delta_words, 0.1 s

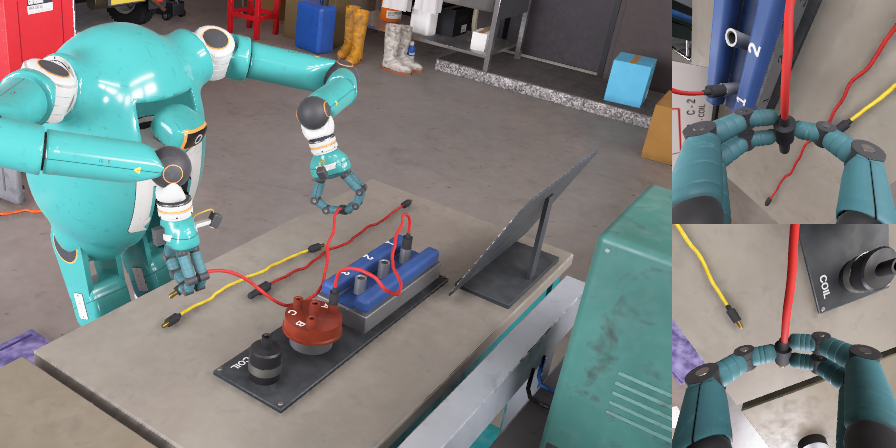R -197 783 1228, 13 99 -3, 60 -10 -79, 11, tips 0 -16 129, 12 12 130, -12 12 131. L 96 783 1592, 38 91 -18, -89 41 21, 15, tips 0 18 128, 12 -14 130, -12 -15 130. Base. Camera 922, 4 45 89, 100 -10 0

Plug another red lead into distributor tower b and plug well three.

R right 19 up 17 near 2 tipaway 6 cw 3 tipright 10 close 11t500510494i500492495m500489494 L left 18 up 16 near 18 tipnear 11 ccw 7 tipleft 1 close 15t500491495i500508495m500509496 B500500500
